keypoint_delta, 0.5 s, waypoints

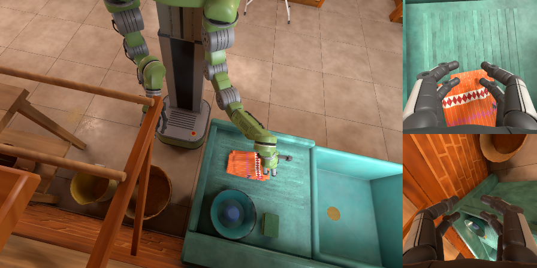R -154 739 331, -2 74 -67, 45 61 66, 39, tips 19 -28 146, 18 28 146, -18 28 147, -18 -28 147. L 392 879 224, 45 88 -14, -30 0 -95, 40, tips 18 28 147, 18 -28 147, -18 -28 147, -18 28 147. Camera 938, 5 91 40, 100 -6 0

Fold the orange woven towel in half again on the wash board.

R500500500502503503498497497t500501500i500500500m500499500r500500500 L509527480487516542485501532t500500500i500500500m500500500r500500500
